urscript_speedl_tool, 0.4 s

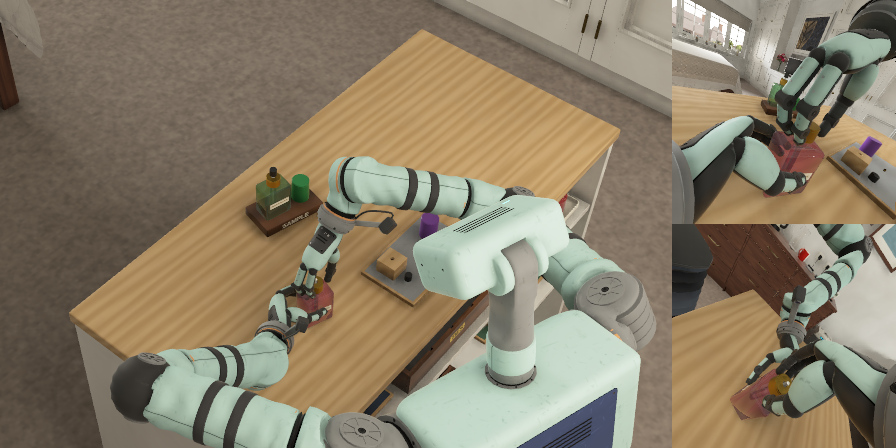R 24 1454 1180, 0 100 1, -68 1 -73, 31, tips 14 17 104, 18 59 105, 3 61 105. L 17 1504 1180, 76 40 51, 56 0 -83, 34, tips 13 -15 104, 18 -62 105, 3 -63 105. Base. Camera 1544, 3 74 67, 100 -4 0

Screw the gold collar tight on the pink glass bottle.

speedl(in_tool([-0.002, -0.004, -0.001, -0.01, 0.01, -1.87]), a=5) # right
rq_move(158) # right
set_thumb([-0.003, -0.002, 0.000]) # right
set_index([-0.002, 0.005, 0.000]) # right
set_middle([0.000, 0.000, 0.000]) # right
speedl(in_tool([-0.001, 0.000, -0.001, 0.00, 0.00, 0.00]), a=5) # left
rq_move(192) # left
set_thumb([-0.002, 0.000, 0.002]) # left
set_index([0.000, 0.000, 0.000]) # left
set_middle([0.000, 0.000, 0.000]) # left
set_base([0.000, 0.000, 0.000])
